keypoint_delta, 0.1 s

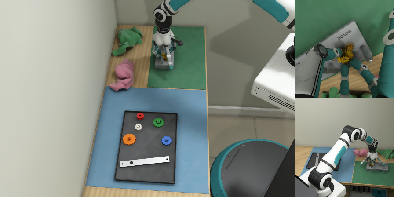R 42 1252 1302, 0 100 -1, -100 0 3, 26, tips 0 -21 147, 112 -36 130, 12 17 146, -13 17 146, -111 -36 131. Camera 1307, -2 78 63, 100 3 0

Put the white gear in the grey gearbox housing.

R500496500t500500500i501500499m500500500r500500500l497499497
